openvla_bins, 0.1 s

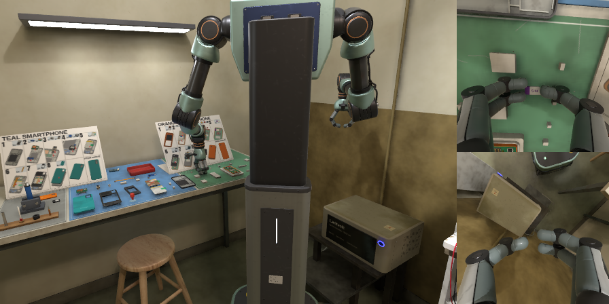R 581 -125 1400, 3 96 27, -93 -7 36, 13, tips 0 -15 130, 12 14 130, -12 15 131. L -150 118 1477, 3 96 28, -51 -23 83, 18, tips 0 19 129, 12 -15 129, -12 -17 130. Base. Camera 511, -3 -96 -27

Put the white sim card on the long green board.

128 128 128 128 128 128 26 128 128 128 128 128 128 128 128 128 128 127 128 128 128 128 40 128 128 128 128 128 128 128 128 128 128 128 128
